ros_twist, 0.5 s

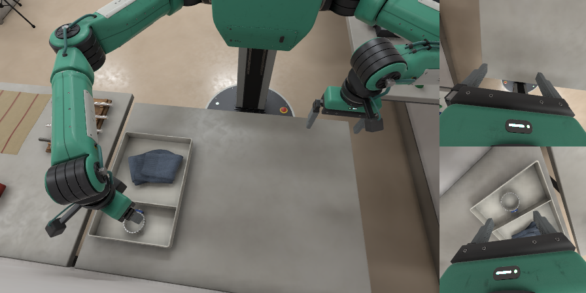R 758 -292 912, 0 0 -100, -36 -93 0, 89. L 483 212 972, 0 -1 -100, 0 -100 1, 110. Base. Camera 864 -13 1514, -46 -10 -88, -15 99 -3

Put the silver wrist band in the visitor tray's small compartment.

right_twist: {linear: {x: -0.094, y: -0.004, z: 0.079}, angular: {x: 0.00, y: -0.01, z: 0.17}}
right_gripper: {position: 0.098}
left_twist: {linear: {x: 0.000, y: 0.000, z: 0.000}, angular: {x: 0.00, y: 0.00, z: 0.00}}
left_gripper: {position: 0.110}
cmd_vel: {linear: {x: 0.000, y: 0.000}, angular: {z: 0.000}}
